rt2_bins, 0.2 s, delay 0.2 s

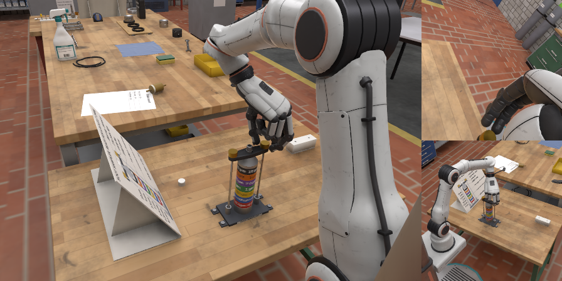R 532 -114 249, 0 0 -100, -71 -71 0, 29, tips 21 41 177, 33 92 178, 9 92 178, -14 57 94, -30 55 85. Base. Camera -100 295 725, 78 -30 -55, -34 -94 3

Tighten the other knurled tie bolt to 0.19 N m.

0 128 128 128 128 128 128 218 128 132 128 128 126 129 128 124 128 128 128 128 128 128 128 128 128 128
